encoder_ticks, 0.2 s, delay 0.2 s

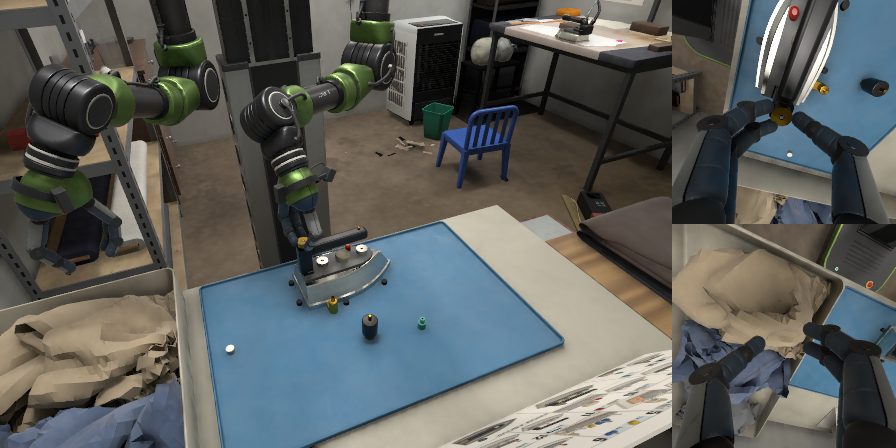R joints 27 -10 121 -23 -78 -145, 382 -424 1023, 0 0 -100, -44 90 0, 41, tips 0 -30 145, 12 29 147, -12 29 146. L joints -54 2 95 -38 -83 -109, 382 -81 941, 0 -1 -100, 96 28 0, 17, tips 0 17 144, 12 -20 146, -12 -14 144. Torso joints 793. Base. Camera 975 -219 1419, -76 26 -59, 36 93 -4
2358,1929,3430,1786,1161,394,41,0,-30,145,12,29,147,-12,29,146,1434,2070,3128,1620,1109,805,17,0,17,144,12,-20,146,-12,-14,144,793,0,0,2048

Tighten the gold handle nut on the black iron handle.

2357,1928,3430,1786,1161,395,41,0,-30,145,12,29,147,-12,28,146,1427,2119,3067,1587,928,1037,16,0,17,144,12,-20,146,-12,-12,144,793,0,0,2048
